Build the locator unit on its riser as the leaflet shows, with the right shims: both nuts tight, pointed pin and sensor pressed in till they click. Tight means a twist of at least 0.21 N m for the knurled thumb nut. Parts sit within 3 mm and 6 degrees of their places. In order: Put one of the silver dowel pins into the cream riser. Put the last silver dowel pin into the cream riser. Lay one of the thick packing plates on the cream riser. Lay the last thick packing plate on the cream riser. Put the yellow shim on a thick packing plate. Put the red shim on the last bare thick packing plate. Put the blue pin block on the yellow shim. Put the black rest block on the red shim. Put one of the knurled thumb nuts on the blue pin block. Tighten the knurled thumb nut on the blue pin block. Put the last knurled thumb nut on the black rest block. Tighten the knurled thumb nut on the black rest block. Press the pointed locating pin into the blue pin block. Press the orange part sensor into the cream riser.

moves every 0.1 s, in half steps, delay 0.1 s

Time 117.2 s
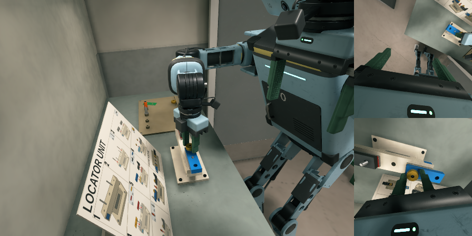C531 R507610383500600500567500426036e509560459 L549545326499600500463499593110e611527296

R500500500500406498464
R500500500500454500500
hold
hold
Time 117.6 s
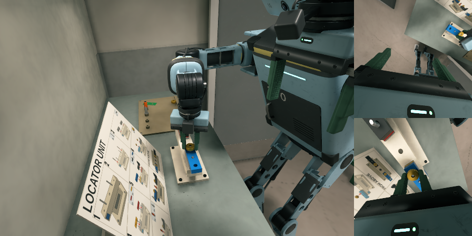C531 R507610383500600500598500481030e509560460 L549545326499600500463499593110e611527296

R500500500500526500500e500492500
R500500500500574500500
R500500500500608502500
R502500500498618502500
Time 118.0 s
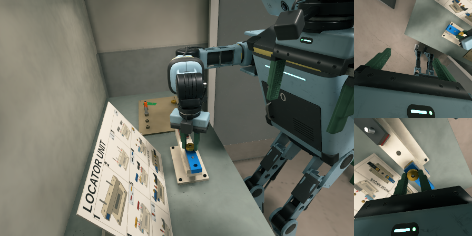C531 R507610383500600500591500457029e509559459 L549545326499600500463499593110e611527296

R502500500498620502500
R502500500500618502500
R502500500500620502500
R502500498498620502500
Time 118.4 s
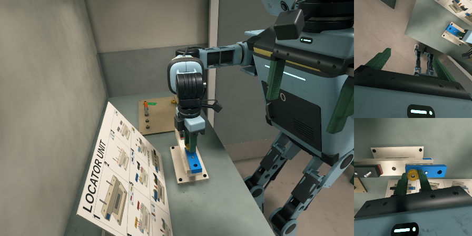C531 R507610383500600500526500403029e509559460 L549545326499600500463499593110e611527296

R502500498498620502500
R502500498498620502500
R502500498498618502500
R502500498498620502500
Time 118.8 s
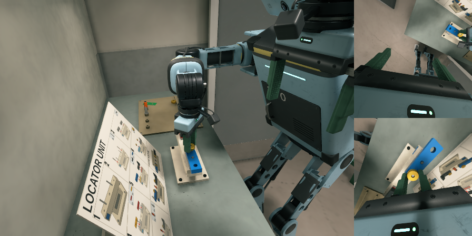C531 R507610383500600500441500419029e509559459 L549545326499600500463499593110e611527296

R502500498498620502500
R500500498498620504500
R500500498498620504500
R500500498498620504500
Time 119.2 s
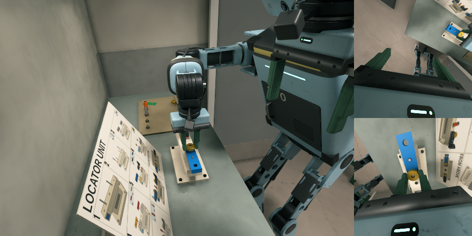C531 R507610383501600501400501494029e509559459 L549545326499600500463499593110e611527296

R500500498498620504500
R500500498498620504500e500492502
R500500498498620504500
R500500498500620504500
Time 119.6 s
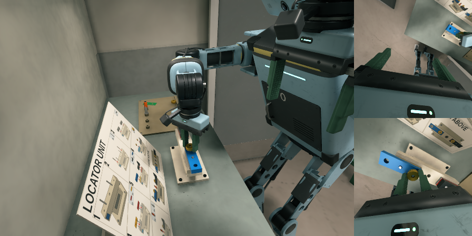C531 R507610383501600500432501574029e509559460 L549545326499600500463499593110e611527296

R500500498500620502500
R500500498500620502500
R500500498500620502500
R500500498498620502500
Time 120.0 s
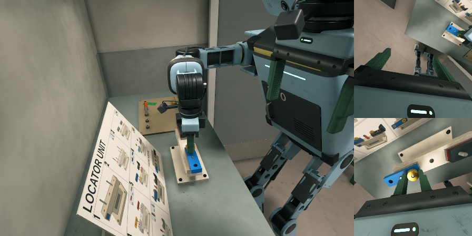C531 R507610383500600500514500599029e509559460 L549545326499600500463500593110e611527296

R500500498498620502500
R500500500498620502500
R500500500498594502500
R500500500498546502500
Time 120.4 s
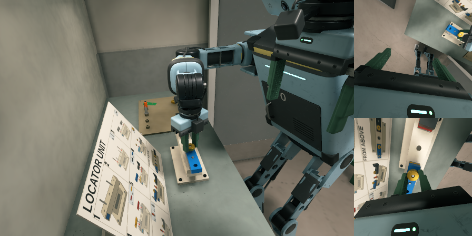C531 R507611383500600500586499551029e509559459 L549545326499600500463499593110e611527296

hold
hold
R500500500500500502510
R500500500500500502507
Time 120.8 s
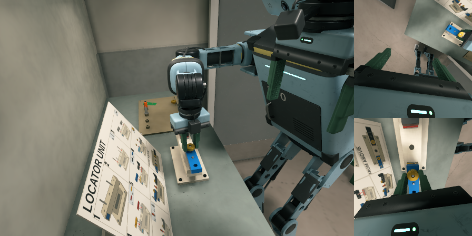C531 R507611383501600500594500533029e509559460 L549545326499600500463499593110e611527296

hold
hold
R500500500500492500500
R500500500500452498500
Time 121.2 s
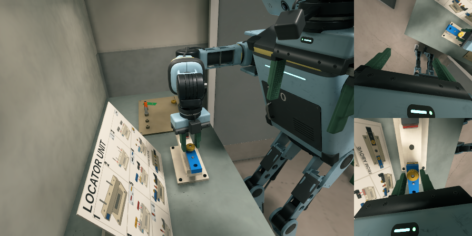C531 R507611383500600500594500533036e509559460 L549545326499600500463499593110e611527296

R500500500502406498500
R500500500502384500500
R500500500500380500500
R500500500500380498500
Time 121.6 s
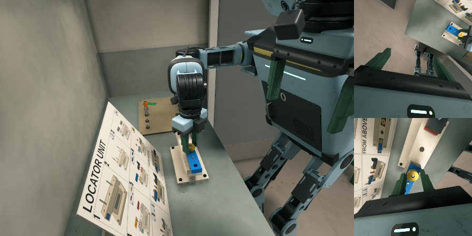C531 R507611383500600500562500579036e509559459 L549545326499600500463499593110e611527296

R500500500502380498500
R500500500502380498500
R500500500502380500500
R500500500500380500500
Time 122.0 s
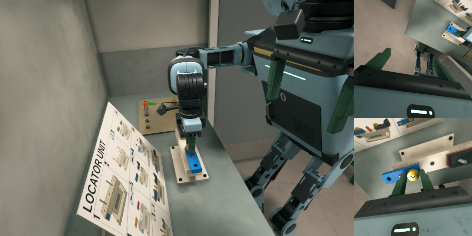C531 R507610383500600500478500598036e509560459 L549545326499600500463499593110e611527296

R500500500500380498500
R500500500502380498500
R500500500502380498500
R500500500502380498500
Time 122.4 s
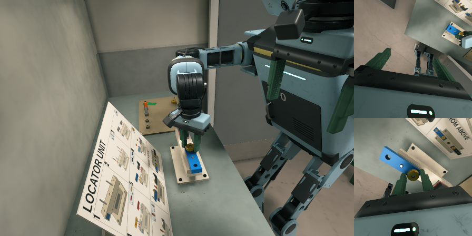C531 R507610383500600500411500545036e509560460 L549545326499600500463499593110e611527296

R500500500500380498500
R500500500500382500500
R498500500502380500500
R500500500502380498500
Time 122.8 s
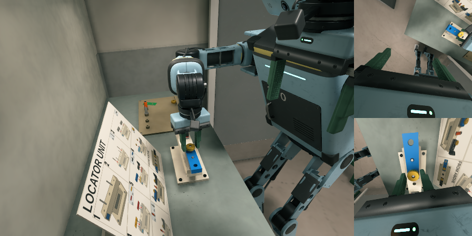C531 R507610383500600500409500459036e509560460 L549545326499600500463499593110e611527296

R500500498502382498500
R500500500502380498500
R500500500502380498500
R500500500500380498500
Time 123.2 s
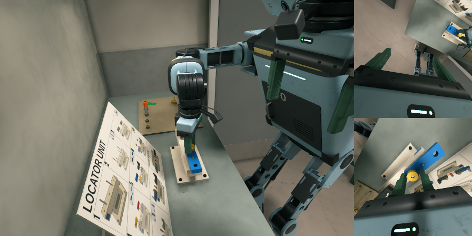C531 R507610383500600500474500403036e509560459 L549545326499600500463499593110e611527296

R500500500500382498500
R500500500502380498500
R500500500502380500500
R500500500502380500500
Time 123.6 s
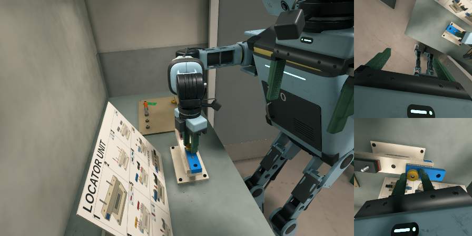C531 R507610383500600500558500419036e509560459 L549545326499600500463499593110e611527296

R500500500502388498464
R500500500500430498500
R500500500500474500500
hold
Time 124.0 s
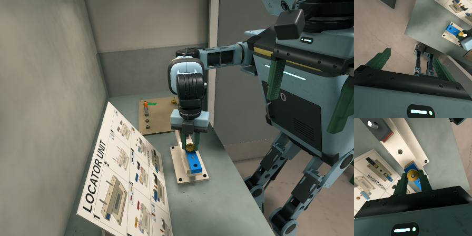C531 R507610383500600500598500479030e509560460 L549545326499600500463499593110e611527296

R500500500500508500500
R500500500500550500500
R500500500498594500500e500494500
R502500500498616502500
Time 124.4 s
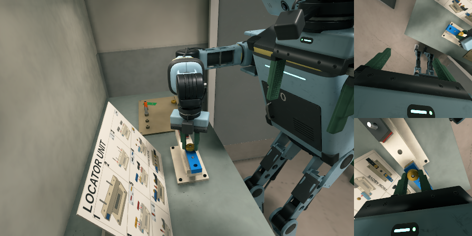C531 R507610383500600500594500467029e509560459 L549545326499600500463499593110e611527296

R502500500498620502500
R502500500500620502500
R502500500500620502500
R502500500498620502500
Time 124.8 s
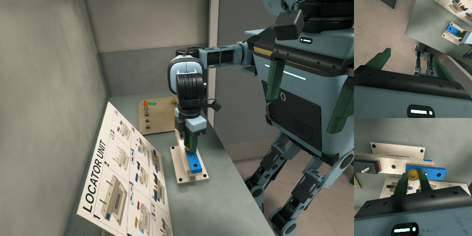C531 R507610383500600500536500407029e509559460 L549545326499600500463500593110e611527296

R502500498498620502500
R502500498498620502500
R502500498498618502500
R502500498498620502500
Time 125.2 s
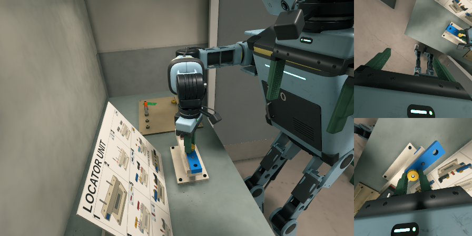C531 R507611383500600500450500413029e509559459 L549545326499600500463499593110e611527296

R502500498496620502500
R502500498496620502500
R500500498498620502500e500494502
R500500498498620502500
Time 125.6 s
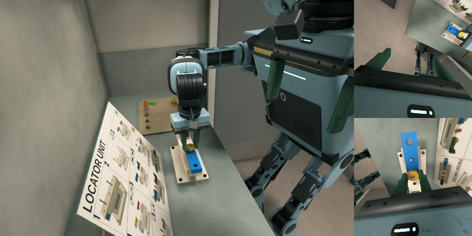C531 R507611383500600500401500483029e509560459 L549545326499600500463499593110e611527296

R500500498498620504500
R500500498498620504500
R500500498498618504500
R500500498500620502500
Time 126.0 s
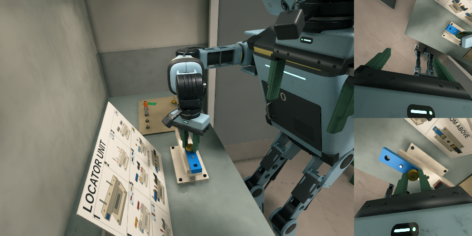C531 R507611383501600500425500566029e509559460 L549545326499600500463499593110e611527296

R500500498500620502500
R500500498500620502500
R500500498500620502500
R500500498498620502500
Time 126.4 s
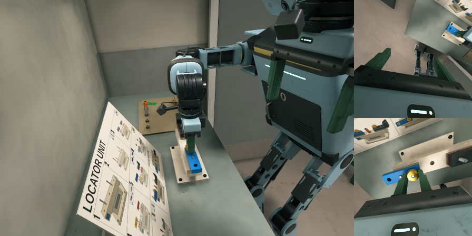C531 R507611383501600500503500600029e509559460 L549545326499600500463499593110e611527296

R500500498498620504500
R500500498498620502500
R500500498498612502500
R500500500498572500500
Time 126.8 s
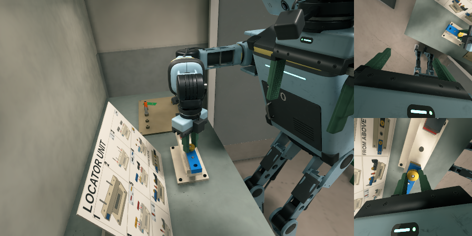C531 R507611383500600500579500561029e509560459 L549545326499600500463499593110e611527296

hold
R500500500500504500500
hold
R500500500500500500510
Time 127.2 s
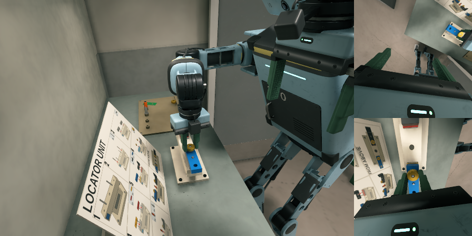C531 R507611383500600500595500533029e509560459 L549545326499600500463499593110e611527296

R500500500500500500508
hold
R500500500
R500500500500492500500
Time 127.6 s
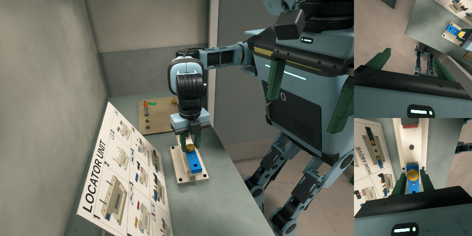C531 R507611383500600500595500533037e509560459 L549545326499600500463499593110e611527296

R500500500500450500500
R500500500500406500500
R500500500502384500500
R500500500502382498500
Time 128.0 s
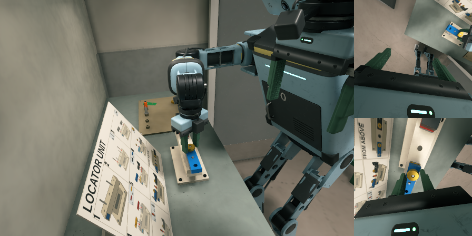C531 R507611383500600500570500571037e509560460 L549545326499600500463499593110e611527296

R500500500502380498500
R500500500500380498500
R500500500500380500500
R500500500502382500500
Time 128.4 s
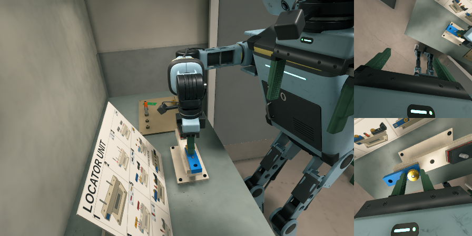C531 R507611383500600500489500599037e509560459 L549545326499600500463499593110e611527296

R500500500502380500500
R500500500502380498500
R500500500502380498500
R500500500502380498500
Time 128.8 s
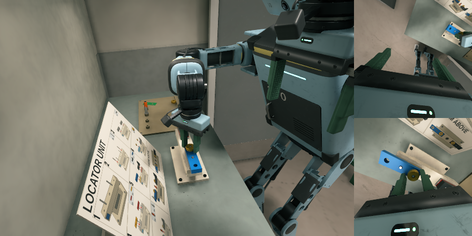C531 R507611383500600500416500555037e509560459 L549545326499600500463499593110e611527296

R500500500500380498500
R500500500500378498500
R500500500502380498500
R500500500502382498500
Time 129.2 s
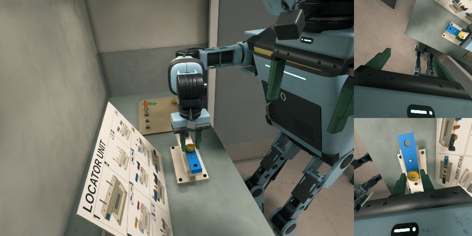C531 R507611383500600500405500469037e509560460 L549545326499600500463499593110e611527296

R500500500502380498500
R500500500500378498500
R500500500500380498500
R500500500502380498500
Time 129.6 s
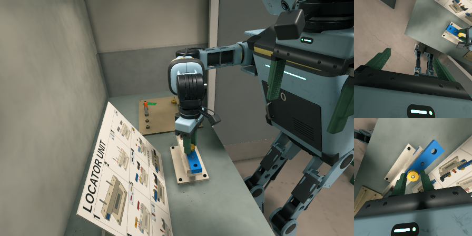C531 R507611383500600500463500407037e509560459 L549545326499600500463499593110e611527296

R500500500502380500500
R500500500502380500500
R498500500502380498500
R500500500502382498500
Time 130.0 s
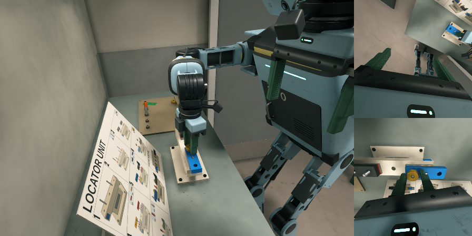C531 R507611383500600500549500413037e509560459 L549545326499600500463499593110e611527296

R500500500500382498500
R500500500500388498464
R500500500502428500500
hold
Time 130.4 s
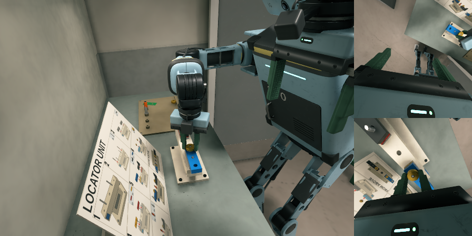C531 R507611383500600500597500477029e509560460 L549545326499600500463499593110e611527296

R500500500500496500500
R500500500500508500500
R500500500500550500500
R500500500500594502500e500494500
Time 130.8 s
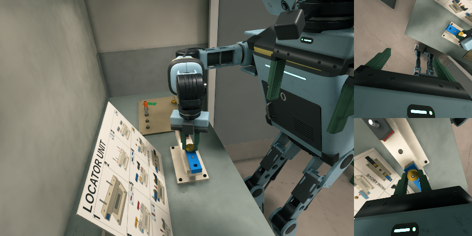C531 R507611383500600500597500475029e509560460 L549545326499600500463499593110e611527296

R500500500498616502500
R500500500498620502500
R500500500498620502500
R502500498498620502500
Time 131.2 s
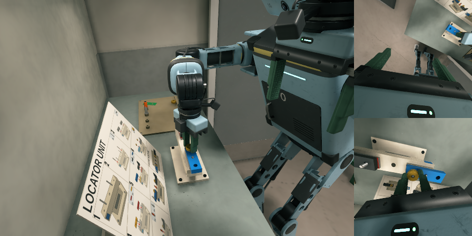C531 R507611383500600500546500411029e509559460 L549545326499600500463499593110e611527296

R502500498498620502500
R502500498498620502500
R500500498498620502500
R500500498498618502500
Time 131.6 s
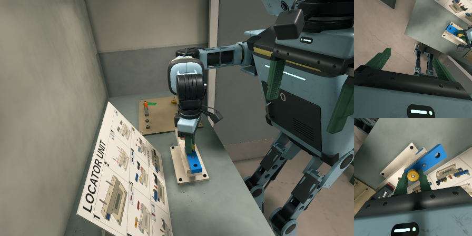C531 R507611383500600501460501408029e509560459 L549545326499600500463499593110e611527296

R500500498498620502500
R500500498496620504500
R500500498498620504500e500494504
R500500498498620504500
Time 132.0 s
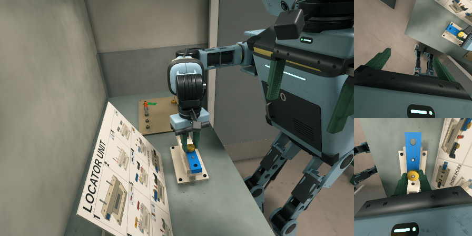C531 R507611383501600500404501473029e509560459 L549545326499600500463499593110e611527296

R500500498498620504500
R500500498498620504500
R500500498498620504500
R500500498500620504500
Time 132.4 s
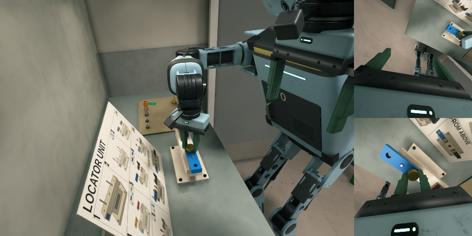C531 R507611383501600500418501557029e509560460 L549545326499600500463500593110e611527296

R500500498500620502500
R500500498500620502500
R500500498500620504500
R500500498500620504500
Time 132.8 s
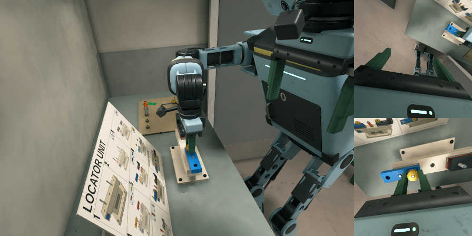C531 R507611383501600500493500600029e509560460 L549545326499600500463499593110e611527296

R500500498498618502500
R500500498498620502500
R500500498498622502500e500494502
R500500498498612502500
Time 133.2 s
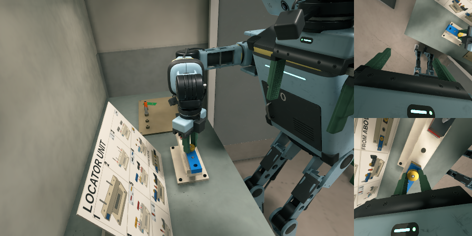C531 R507611383501600501572499569029e509560459 L549545326499600500463499593110e611527296

R500500498498572502500
hold
hold
hold
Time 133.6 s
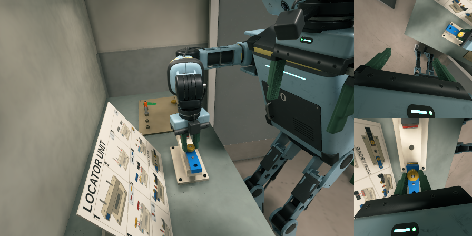C531 R507611383501600500595499533029e509559459 L549545326499600500463499593110e611527296

R500500498498500502510
R500500498498500502508
R500500500
hold
R500500502500474500500
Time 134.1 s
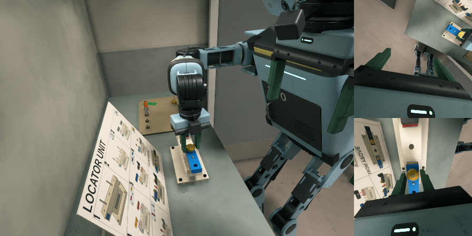C531 R507611383500600500595500533037e509559459 L549545326499600500463499593110e611527296

R500500500502428500500
R500500500502394500500
R500500500502382500500
R500500500502382498500
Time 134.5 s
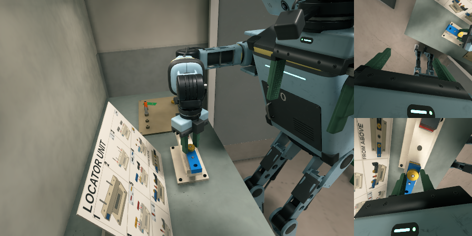C531 R507611383500600500571500571037e509559459 L549545326499600500463499593110e611527296

R500500500502382498500
R500500500500382498500
R500500500500382498500
R500500500502384498500
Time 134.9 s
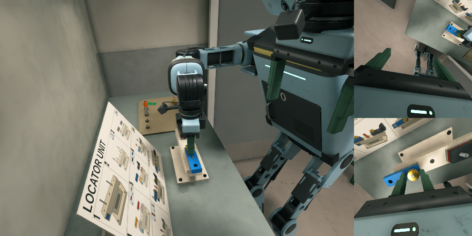C531 R507611383500600500491500600037e509560459 L549545326499600500463499593110e611527296

R500500500502384500500
R500500500500382500500
R498500500500382498500
R498500500502382498500
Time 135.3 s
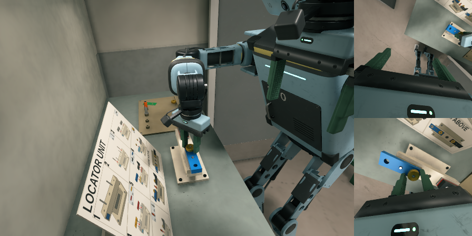C531 R507611383500600500418500557037e509560460 L549545326499600500463499593110e611527296

R500500500502382498500
R500500500502382498500
R500500500500382498500
R500500500500384498500
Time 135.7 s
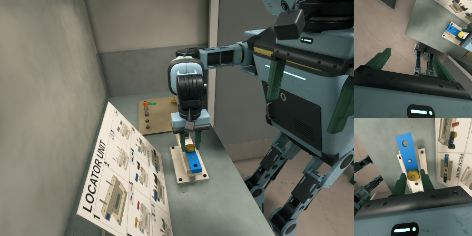C531 R507611383500600500404500474037e509560459 L549545326499600500463499593110e611527296

R500500500502384500500
R500500500502382500500
R500500500502382498500
R500500500502382498500
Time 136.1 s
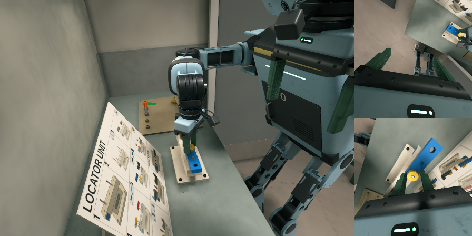C531 R507611383499600500458500409037e509560459 L549545326499600500463499593110e611527296

R500500500502382498500
R500500500500382498500
R500500500500384498500
R500500500502408498464
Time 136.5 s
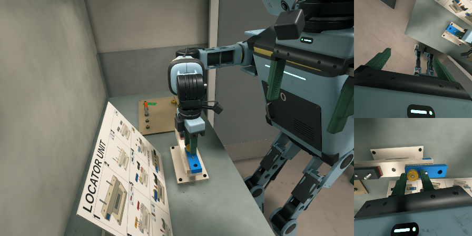C531 R507611383500600500543500410037e509560460 L549545326499600500463499593110e611527296

R500500500502454500500
R500500500500488500500
hold
R500500500500524500500
